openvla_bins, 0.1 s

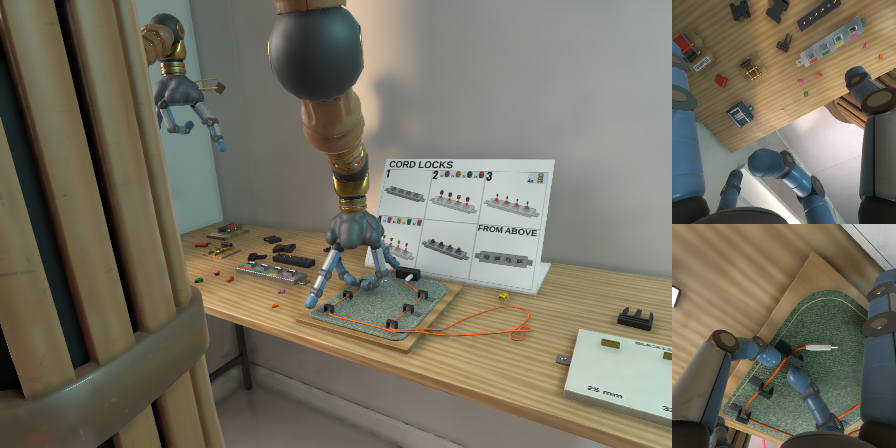R 52 142 959, 8 96 27, 70 13 -70, 19, tips 0 -19 163, 137 0 165, 0 20 163, -146 0 158. L -393 -201 1106, 8 96 27, 93 2 -36, 195, tips 0 110 179, 144 0 159, 0 -110 179, 26 0 114. Base. Camera 419, -8 -96 -27

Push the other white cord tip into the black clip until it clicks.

128 125 127 128 128 128 25 128 128 128 128 128 128 128 128 128 128 128 128 128 128 128 128 128 128 255 128 128 128 128 128 128 128 128 128 128 128 128 128 128 128
